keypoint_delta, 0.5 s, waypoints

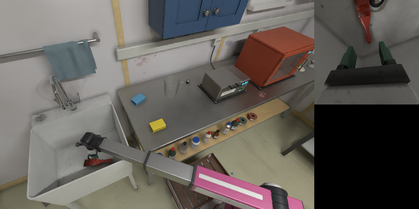R -397 1057 478, 1 100 0, -9 0 100, 60. Camera 1784, 2 75 66, 100 -3 0

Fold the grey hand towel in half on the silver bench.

R515448505479502531485499480
